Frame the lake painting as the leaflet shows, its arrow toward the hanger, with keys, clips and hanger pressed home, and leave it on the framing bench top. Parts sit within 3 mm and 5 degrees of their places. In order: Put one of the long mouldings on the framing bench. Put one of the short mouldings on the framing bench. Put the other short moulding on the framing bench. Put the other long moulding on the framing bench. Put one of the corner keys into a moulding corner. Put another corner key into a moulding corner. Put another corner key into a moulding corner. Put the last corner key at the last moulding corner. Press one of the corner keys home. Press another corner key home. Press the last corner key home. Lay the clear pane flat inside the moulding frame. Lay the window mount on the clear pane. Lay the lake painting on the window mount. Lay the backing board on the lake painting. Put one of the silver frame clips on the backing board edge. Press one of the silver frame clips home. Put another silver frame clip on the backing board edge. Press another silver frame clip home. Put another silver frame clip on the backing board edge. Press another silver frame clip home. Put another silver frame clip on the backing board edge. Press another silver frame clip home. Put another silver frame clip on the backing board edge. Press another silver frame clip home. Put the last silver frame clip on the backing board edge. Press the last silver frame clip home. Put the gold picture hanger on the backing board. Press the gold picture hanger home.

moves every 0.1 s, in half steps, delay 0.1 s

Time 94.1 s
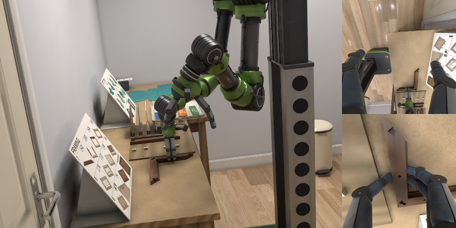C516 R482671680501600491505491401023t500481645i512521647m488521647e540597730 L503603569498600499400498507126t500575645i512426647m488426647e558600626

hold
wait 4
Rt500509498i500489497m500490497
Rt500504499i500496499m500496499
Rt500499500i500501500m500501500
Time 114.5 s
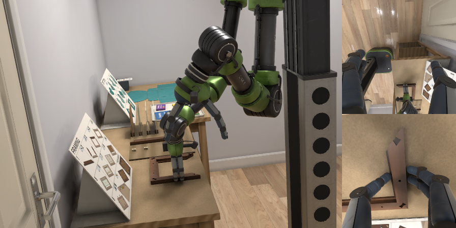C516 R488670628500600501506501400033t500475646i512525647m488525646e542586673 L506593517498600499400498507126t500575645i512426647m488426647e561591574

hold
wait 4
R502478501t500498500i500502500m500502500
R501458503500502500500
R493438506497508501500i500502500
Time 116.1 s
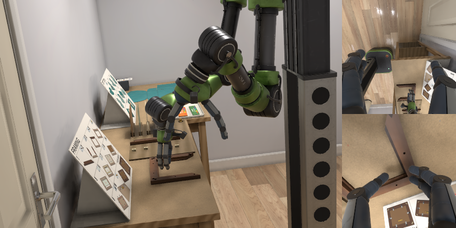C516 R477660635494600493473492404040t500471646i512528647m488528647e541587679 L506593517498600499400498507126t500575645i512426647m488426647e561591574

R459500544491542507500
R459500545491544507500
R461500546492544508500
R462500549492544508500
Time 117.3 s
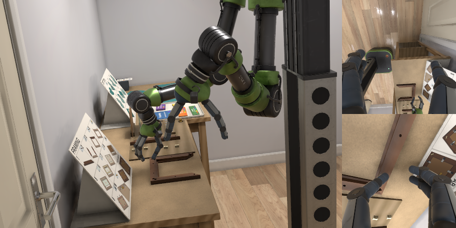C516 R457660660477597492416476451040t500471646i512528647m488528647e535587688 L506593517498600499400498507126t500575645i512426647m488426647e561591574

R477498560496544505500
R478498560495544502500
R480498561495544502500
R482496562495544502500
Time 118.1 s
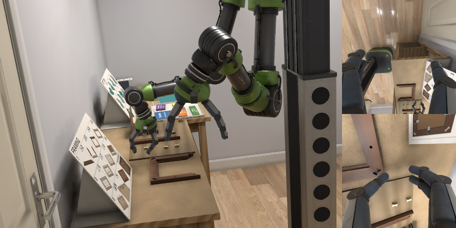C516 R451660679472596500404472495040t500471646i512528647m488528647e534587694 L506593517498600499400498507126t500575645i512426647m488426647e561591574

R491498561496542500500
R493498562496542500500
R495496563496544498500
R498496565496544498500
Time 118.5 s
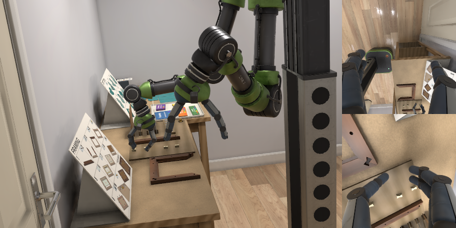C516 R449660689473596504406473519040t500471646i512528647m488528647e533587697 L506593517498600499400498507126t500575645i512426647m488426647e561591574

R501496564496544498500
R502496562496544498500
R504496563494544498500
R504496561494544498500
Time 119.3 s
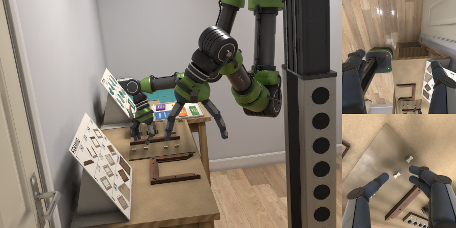C516 R450659710480597511426478564040t500471646i512528647m488528647e533587704 L506593517498600499400498507126t500575645i512426647m488426647e561591574

R517496557493544495500
R517496557493544495500
R517496555493542495500
R519494556493542495500
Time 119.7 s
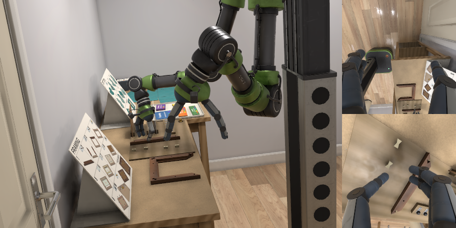C516 R453658720486598512446483582040t500471646i512528647m488528647e534587707 L506593517498600499400498507126t500575645i512426647m488426647e561591574

R520494554493542495500
R523494553492542492500
R524494552492542492500
R524494550491542492500
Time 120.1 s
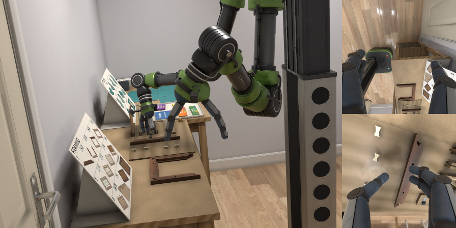C516 R456657728492599510464487592040t500471646i512528647m488528647e535587710 L506593517498600499400498507126t500575645i512426647m488426647e561591574

R525494548490542493500
R525502543492538494500
R522510535493534495500
R515522522495522496500
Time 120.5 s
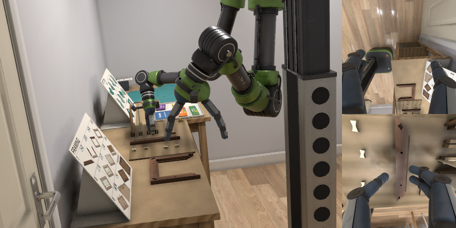C516 R460657735498600506486494599040t500471646i512528647m488528647e536587713 L506592517498600499400498507126t500575645i512426647m488426647e561591574

R508526512
R505522504
hold
hold
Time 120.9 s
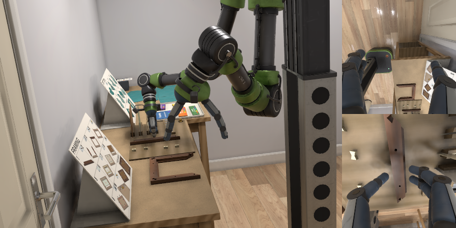C516 R462661738500600505493495600040t500471646i512528647m488528647e536587714 L506593517498600499400498507126t500575645i512426647m488426647e561591574

hold
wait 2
R502502501
R502506501
R503510499
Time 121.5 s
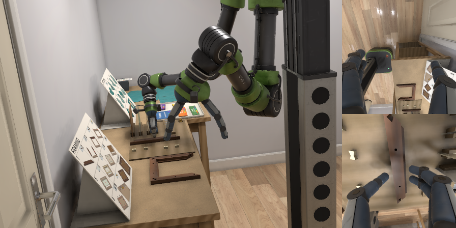C516 R462662737500600505493495600040t500471646i512528647m488528647e536587714 L506592517498600499400498507126t500575645i512426647m488426647e561591574

R503512499
R503512499
R503514499
R502514501
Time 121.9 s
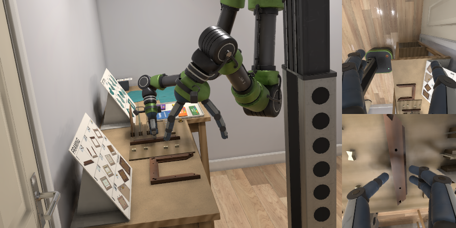C516 R462663737500600505493495600040t500471646i512528647m488528647e536587714 L506592517498600499400498507126t500575645i512426647m488426647e561591574

R502514501
R502514501
R502514501
R502512501
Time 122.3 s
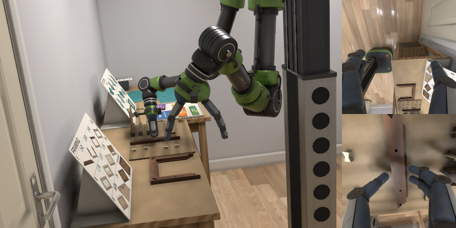C516 R462666737500600505493495600040t500471646i512528647m488528647e535587715 L506592517498600499400498507126t500575645i512426647m488426647e561591574

R503510499
R503508499
hold
R502502501
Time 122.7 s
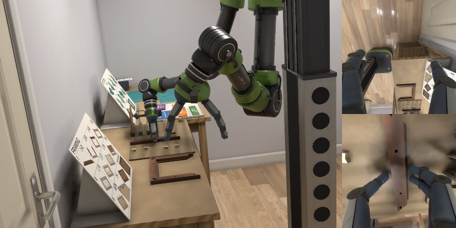C516 R462668737500600505493495600040t500471646i512528647m488528647e535586715 L506592517498600499400498507126t500575645i512426647m488426647e561591574

hold
R502500501
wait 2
Rt500509500i500491500m500491500
Rt500503500i500499500m500498500
Rt500506498i500495499m500495499
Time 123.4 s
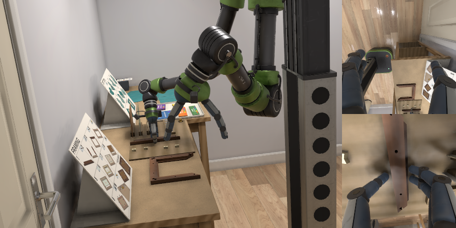C516 R462668737500600505493495600032t500475646i512524647m488524647e535586715 L506592517498600499400498507126t500575645i512426647m488426647e561591574

Rt500506500i500494500m500494500
Rt500505500i500495500m500495500
Rt500501500i500495500m500495500
Rt500503499i500497499m500497499
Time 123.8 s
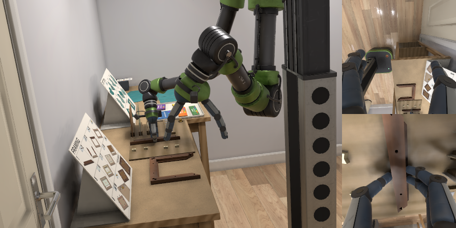C516 R462668737500600505493495600025t500478646i512521647m488521647e535586715 L506592517498600499400498507126t500575645i512426647m488426647e561591574

Rt500508497i500494498m500494498
Rt500514495i500491497m500491497
Rt500513495m500491496
Ri500490496m500489496
Rt500512496
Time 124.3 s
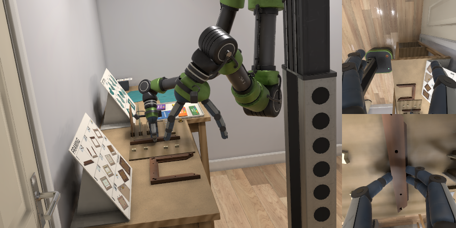C516 R462668737500600505493495600023t500480644i512520647m488520647e535586715 L506593517498600499400498507126t500575645i512426647m488426647e561591574

Ri500489496
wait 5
R502494501 L502494501
R502482501e500484500 L502482501e500484500
R502468501e500468500 L502468501e500468500
R500460500e497456501 L503460499e501458503
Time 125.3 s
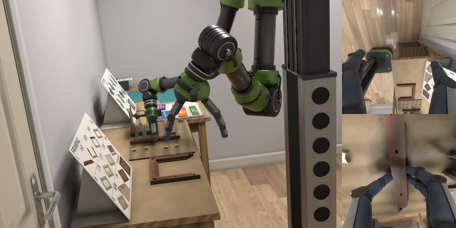C516 R462667737500600505493495600023t500480644i512521647m488520647e535586715 L506591517498600499400498507126t500575645i512426647m488426647e561590574

R502466501e497464501 L504468500e501464503
hold
R502492501500502500500 L502492501
hold
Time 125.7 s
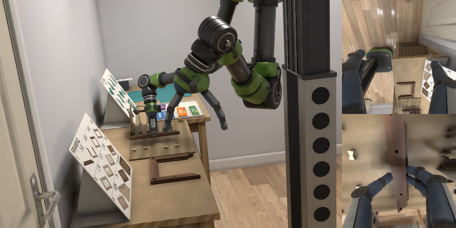C516 R462662737500600505493495600023t500480644i512521647m488520647e535580715 L506586517498600499400498507126t500575645i512426647m488426647e561584574

hold
hold
hold
R503484488500496500500
R502474475502490501500
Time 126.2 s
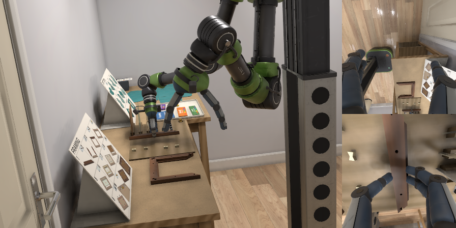C516 R462662737500600505494495600023t500480644i512521647m488520647e535580715 L506586517498600499400498507126t500575645i512426647m488426647e561584574

R502476444504478502500
R504490419503468503500
R508500401503460503500
R513506394503456503500
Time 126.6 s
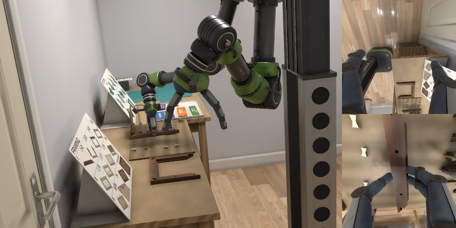C516 R462659730499600506484494599023t500480644i512521647m488520647e537582711 L506586517498600498400498507126t500575645i512426647m488426647e561584574

R516506396504456502500
R522506398504456502500
R525504402503456503500
R530504404501456503500
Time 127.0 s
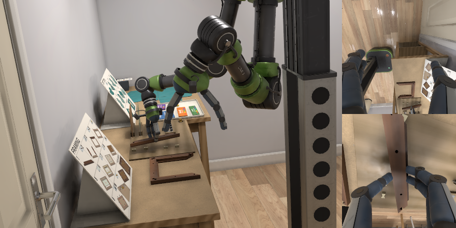C516 R464660711495600508458491590023t500480644i512521647m488520647e542584704 L506586517498600499400498507126t500575645i512426647m488426647e561584574

R534504406501458503500
R538504407501458503500
R542506412501458503500
R545504415501456503500
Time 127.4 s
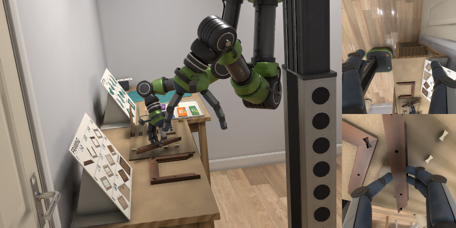C516 R468661697492599508440489579023t500480644i512521647m488520647e546584701 L506586517498600499400498507126t500575645i512426647m488426647e561584574

R548504418501456503500
R551502422501456503500
R556500426502456501500
R559500428502456501500
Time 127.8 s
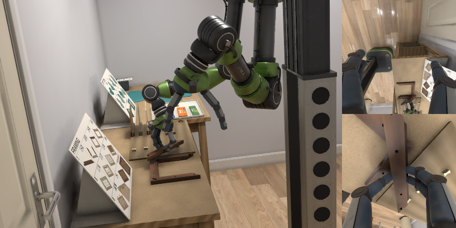C516 R475662683489599507422487561023t500480644i512521647m488520647e552585699 L506586517498600499400498507126t500575645i512426647m488426647e561584574

R562500433501456503500
R564500436501456503500
R565498441499458502500t500511497i500488496m500488496
R566498443500458500500
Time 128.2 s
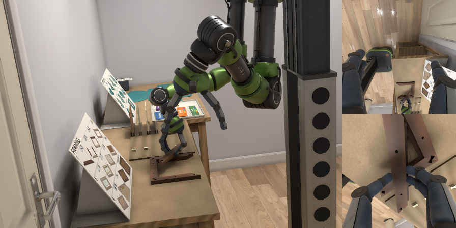C516 R486662670485599505408485537023t500480644i512521647m488520647e560586699 L506586517498600499400498507126t500575645i512426647m488426647e561584574

R569496447500458500500
R572498450502456501500
R574496455501456503500
R571500461500458500500
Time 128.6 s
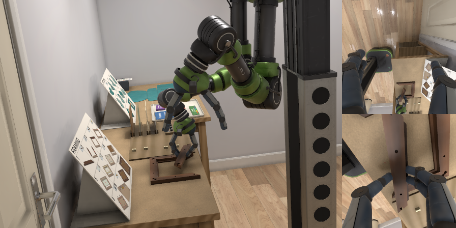C516 R495662662484599502403484517023t500480645i512520647m488520647e563586700 L506586517498600499400498507126t500575645i512426647m488426647e561584574

R556516472501466494500
R537534481501476487500
R517542490500486485500
R504538495499494487500
